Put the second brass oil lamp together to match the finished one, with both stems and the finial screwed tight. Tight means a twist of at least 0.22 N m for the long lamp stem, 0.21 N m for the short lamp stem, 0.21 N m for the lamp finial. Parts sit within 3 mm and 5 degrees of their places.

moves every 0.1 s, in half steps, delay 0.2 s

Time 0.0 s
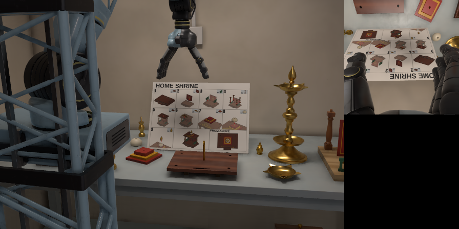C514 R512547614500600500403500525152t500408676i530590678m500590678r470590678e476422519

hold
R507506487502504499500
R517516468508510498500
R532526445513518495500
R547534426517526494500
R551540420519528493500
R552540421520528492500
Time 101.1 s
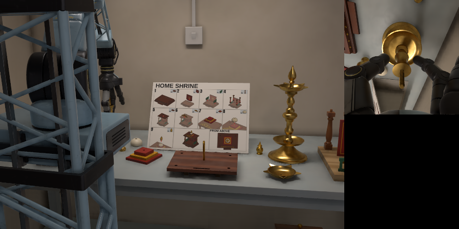C514 R428593654501600500490500599051t500461676i530623659m500536678r470624657e433451564

R500502500500398500500
R498504501498398501500
R500504500498398501500
R503504501500398500500
R502502499501396502500
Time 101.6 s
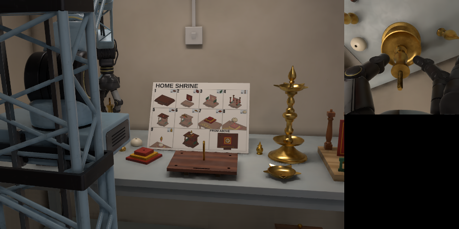C514 R428594654501600500414501551051t500461676i530623659m500536678r470624657e445453565

R501502497500398500500e544510502
R502502499500400500500
R500502500500402500500
R500504500498402501500
R500504500498402501500
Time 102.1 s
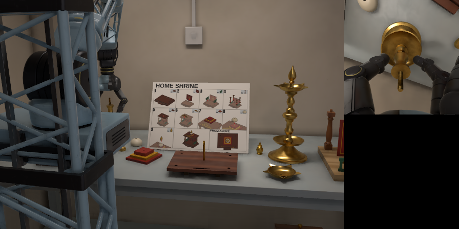C514 R429595654501600500408501461051t500461676i530623659m500536678r470624657e457456566

R498504501500402500500
R503504501501402502500
R502502499501402502500
R502504499500402500500
R497502499500412500500
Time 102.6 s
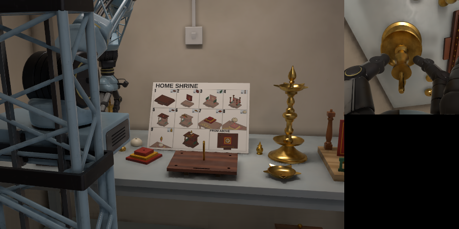C514 R429596654500600500473500404051t500461676i530623659m500536678r470624657e469462567

R498502501500428500500
R502500499500452500500
hold
hold
hold
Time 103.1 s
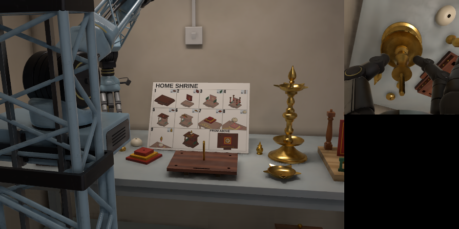C514 R429596654500600500527500404051t500461676i530623659m500536678r470624657e475466567

Ri500502498m500499500
Rt500503500m500496500
Rt500504500m500495500
Rt500504500m500495500
Rt500504500m500495500
Rt500504500m500495500
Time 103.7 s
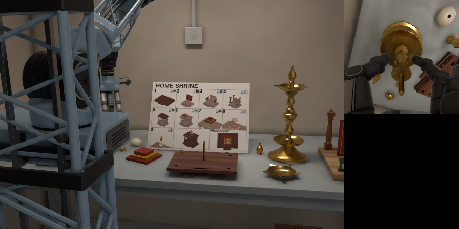C514 R429596654500600500527500404045t500464676i530622659m500532678r470624657e475466567

Rt500504500m500495500
Rt500504500m500495500
Rt500504500m500495500
Rt500504501m500499500
Rt500504501
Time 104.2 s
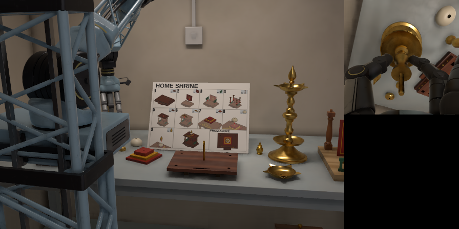C514 R429596654500600500527500404033t500469675i530622659m500526678r470624657e475466567

Rt500501499m500495498
Rt500505498i500499500m500487496r500495504
R500500500t500509496i500495504m500481493r500493506
Rt500510497i500493506m500481494r500492506
Rt500510497i500494505r500492506
Ri500495503m500481494r500492506
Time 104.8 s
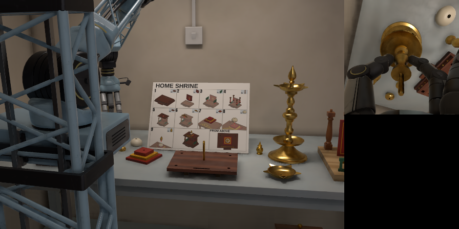C514 R429596654500600500526500404029t500472675i530616665m500524678r470619661e475466567

Ri500496503r500492505
Ri500498501r500492505
Rt500510497r500492505
Rr500492505
Ri500497502r500492504
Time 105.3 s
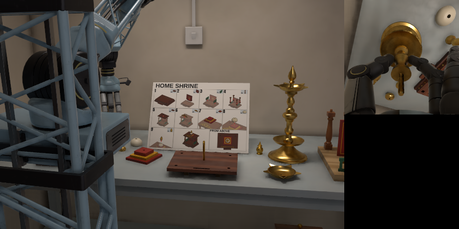C514 R429596654500600500526500404028t500472675i530608671m500523678r470607670e475466567

Ri500495503r500492504
hold
hold
R501498502500514500500i500498501r500498501
R501498502500536500500
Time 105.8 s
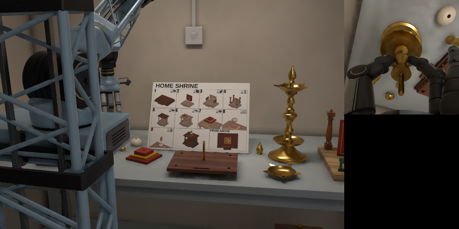C514 R429596654500600500526500404028t500472675i530603673m500524678r470596676e475466567

R501498502500562500500i500498501
R501498502500582500500
R501498502500594500500i500498501
R502498504502598499500
R502498504502600499500
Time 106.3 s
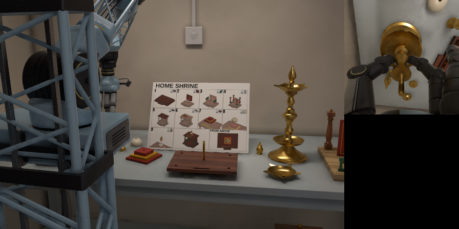C514 R429596654500600500479500402028t500472675i530601674m500524678r470595676e468462567

R501498502500602500500i500498501
R501498502500602500500
R501498502499600498500
R501498502499600498500
R501498502500600500500
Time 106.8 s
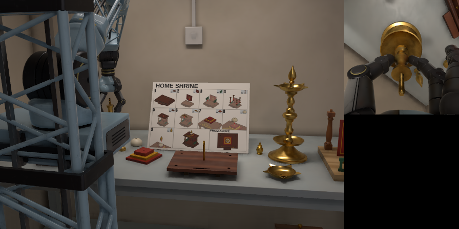C514 R429596654500600500410500456028t500472675i530599675m500524678r470595676e457457566

R500498500502600499500
R500498500502600499500
R500498500500600500500
R502498499500602500500
R502500499500604500500
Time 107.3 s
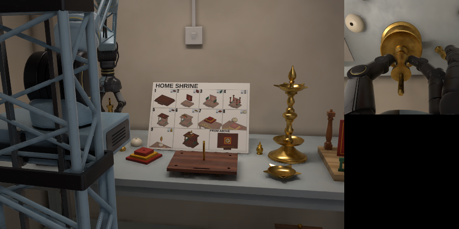C514 R429596654500600500410500544028t500472675i530599675m500523678r470595676e445454566

R500498500499604498500
R500498500500604500500
R499500498500604500500
R499498498500604500500
R500500500500604500500
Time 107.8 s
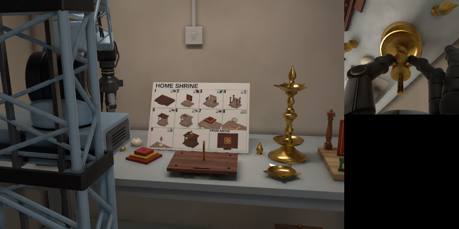C514 R428596654500600500483500598028t500472675i530599675m500523678r470595676e433453565

R499498498500604500500
R499498498500604500500
R499500498499604498500
R499500498499604498500
R497500499500602500500
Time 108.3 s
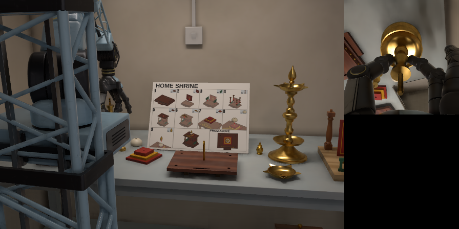C514 R428596654500600500570500572028t500472675i530599675m500523678r470595676e420454565

R497498499500600500500
R497498499500598500500
R498500501499598498500
R498500501501598497500
R498500501502600499500
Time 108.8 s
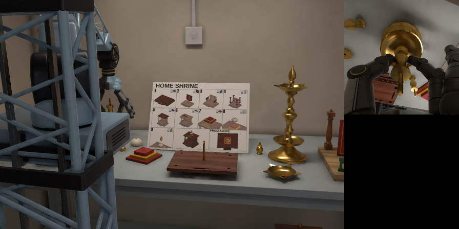C514 R429596654499600500599501488028t500472675i530599675m500523678r470595676e409457565

R498500501500600500500e450522499
R498500501500598500500
R498500501499596498500
R498500501500590500500
R498502501500576500500
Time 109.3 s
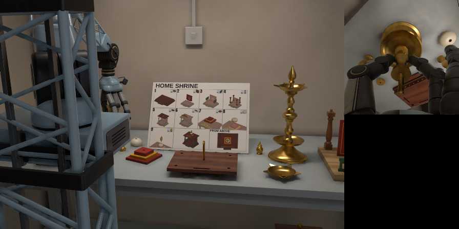C514 R429596654500600500552500415028t500472675i530599675m500523678r470595676e396462564

R500502500500554500500
R500502500500526500500
hold
hold
Rt500506498m500489496
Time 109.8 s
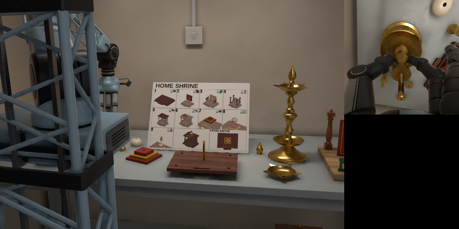C514 R429596654499600500505500400028t500472675i530599675m500523678r470595676e392465564

Rt500501500m500498500
Rt500499500m500501500
hold
Rt500499500
R500500500t500499500m500501500
Rt500496500m500504500
Rt500491500i500512493m500509499r500513493
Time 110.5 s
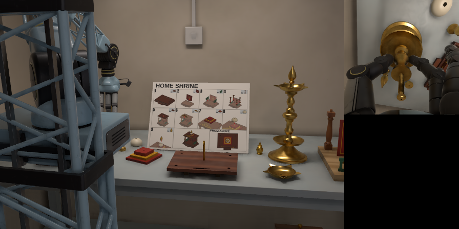C514 R429597654500600500506500400032t500470676i530599675m500526679r470595676e392465564

Rt500493500i500515490m500507499r500517491
Rt500497500i500515490r500517490
Ri500514490m500501500r500516489
Rt500501500i500511491r500513490
R500500500500492500500i500507494
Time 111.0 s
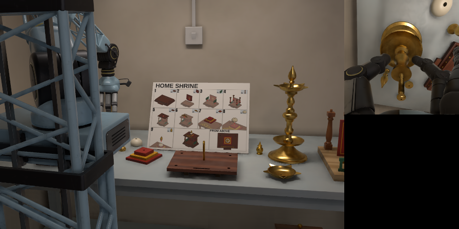C514 R429596654500600500506500400047t500464676i530617663m500533678r470615665e392465564

R500498500500472500500i500503497r500504496
R501498502500446500500i500503497r500502498
R503498501500424500500
R502500499500410500500
R499500498500404500500i500503497
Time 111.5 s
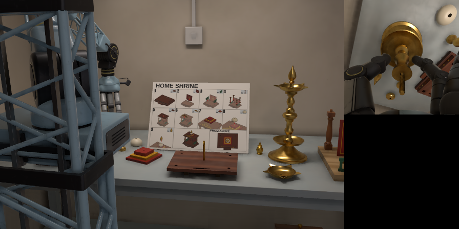C514 R429596655500600500540500408046t500464676i530619662m500533678r470624658e396462564

R500498500500402500500i500503497
R502500499500400500500i500503497
R502500499500400500500i500503497e540484499
R502498499500402500500
R499500498500402500500
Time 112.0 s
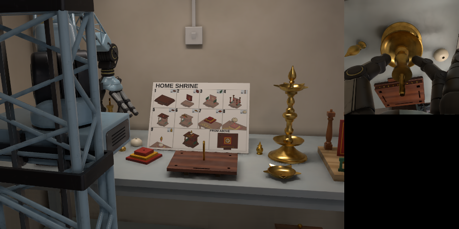C514 R429596654500600500597500474046t500464676i530617664m500533678r470624657e407457564

R498498501501400502500
R500498500499400503500i500506495
R500500500498400501500
R500502500500398500500
R500500500500396500500i500505496
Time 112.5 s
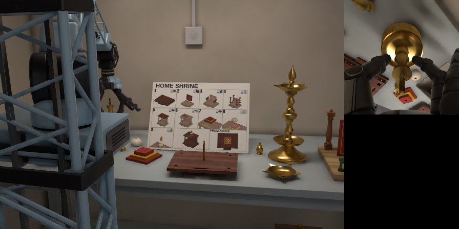C514 R428596654500600500580500560046t500464676i530617663m500533678r470624657e419454565

R504498498500396500500i500505496
R502500499500396500500i500505496
R500500500498396501500i500504496
R500500500498398501500
R501500502498398501500i500503497
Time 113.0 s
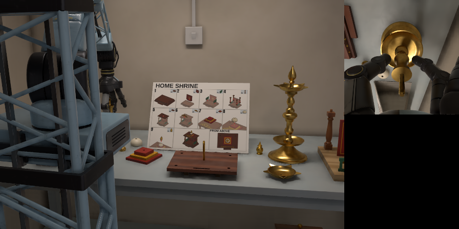C514 R428596654501600500497500600046t500464676i530623659m500533678r470624657e431453565

R500500500501396502500
R500498500501396502500i500505496
R502498499500396500500
R502500499500396500500i500502498
R500502500500398500500
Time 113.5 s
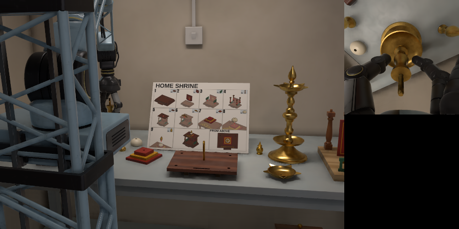C514 R429596654500600500417500556046t500464676i530625657m500533678r470624657e445454566

R502500499500400500500
R502500499500400500500
R502502499498402501500
R500502500498402501500
R498500501500402500500
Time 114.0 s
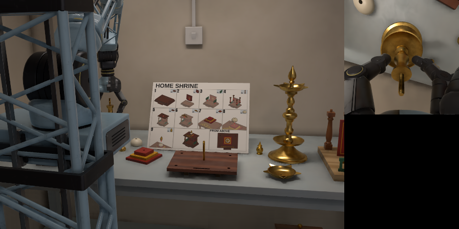C514 R429597654500600500405500468046t500464676i530625657m500533678r470624657e457457566

R500500500500400500500
R500500500500400500500
R502500499500402500500
R500500500501404502500
R500500500501408502500
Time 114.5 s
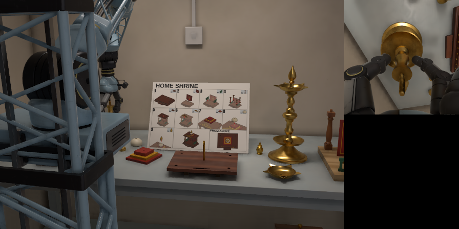C514 R429597654501600500466500406046t500464676i530625657m500533678r470624657e468462567

R501500502500422500500
R500500500500442500500
R500500500500468500500
hold
R498500501
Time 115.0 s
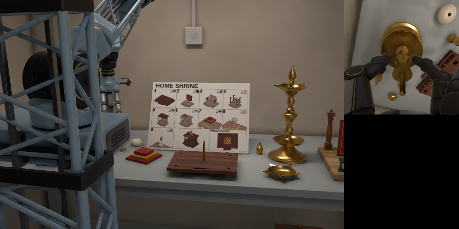C514 R429597654500600500527500404046t500464676i530625657m500533678r470624657e475467567

hold
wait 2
Rt500503500m500496500
Rt500505500m500495500
Rm500495500
Rt500504500m500495500
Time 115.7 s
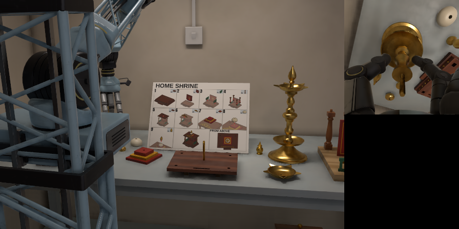C514 R429597655500600500527500404043t500466676i530625657m500532678r470624657e475467567

Rt500504500m500495500
Rt500504500m500495500
Rt500504500m500501500
Rt500504500m500501500
Rt500501500m500497499
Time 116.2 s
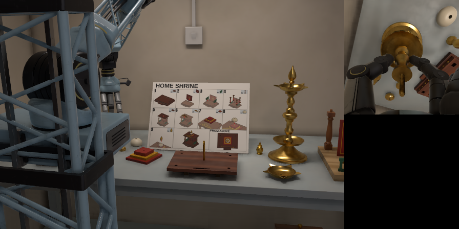C514 R429597655500600500527500404031t500472676i530625657m500526678r470624657e475467567

Rt500504498i500497503m500489497r500497502
Rt500508497i500493506m500483495r500493506
Rt500511497i500493506m500481494r500492506
Rt500510497i500492506r500492506
Rt500510497i500492506r500492506
Ri500492506r500492505
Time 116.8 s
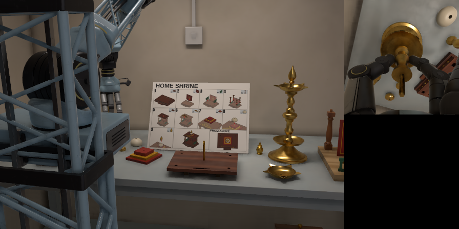C514 R429597654500600500527500404028t500474675i530618662m500525678r470617663e475467567

Ri500492505r500492505
Ri500492505r500492505
Ri500493504r500492505
Ri500492504r500492505
Rr500492504
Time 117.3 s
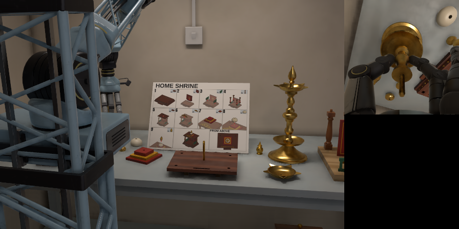C514 R429597655500600500527500404028t500474675i530606671m500525678r470605671e475467567

Ri500494503
Ri500494503
R500498500500514500500
R500498500500538500500
R500498500500562500500i500499500r500498501
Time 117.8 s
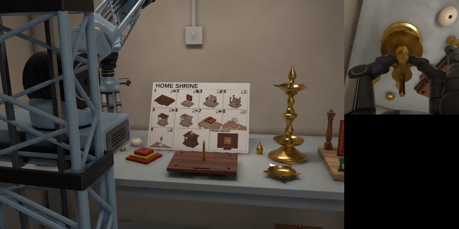C514 R429597655500600500526500404028t500474675i530596676m500525678r470596676e475467567

R500498500500582500500
R500498500500592500500
R500498500500598500500
R500498500500600500500
R499498498500600500500
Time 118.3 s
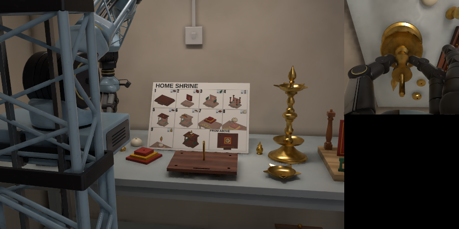C514 R429597654500600500462500408028t500474675i530594676m500525678r470595676e466461567

R497498499500600500500
R500498500500600500500
R500500500500598500500
R498500501500598500500
R498498501500600500500
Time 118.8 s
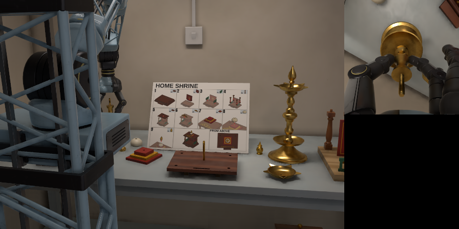C514 R429597654500600500404500474028t500473675i530594676m500524678r470594676e455457566

R498500501500600500500
R498500501500600500500
R500500500500600500500
R498500501500602500500
R498500501500604500500
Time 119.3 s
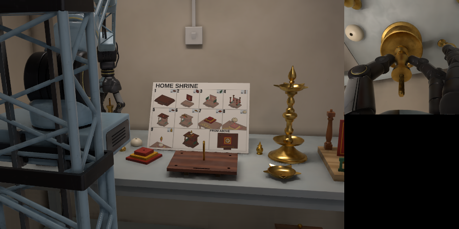C514 R429597654500600500420500560028t500473675i530594676m500524678r470594676e443454566

R499500503500604500500
R499500503500604500500
R501500502500604500500
R500500500500606500500
R500500500500606500500
